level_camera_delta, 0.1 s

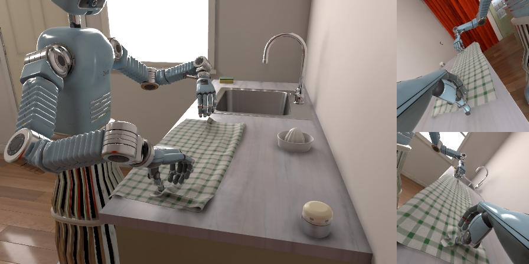R -85 428 713, 2 100 1, 52 -2 86, 32, tips 17 66 125, 24 115 127, 7 115 128, -11 115 123, -28 119 106. L 16 427 1313, 1 100 -1, -6 1 100, 35, tips 16 -64 128, 25 -115 128, 6 -115 127, -11 -116 122, -28 -119 106. Camera 466, 0 37 93, 100 0 0

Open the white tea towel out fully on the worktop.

R475482510500495500505t498495503i500500500m500500500r500500500l500500500 L482482508500500500501t500501500i500499500m500499500r500500500l500500500
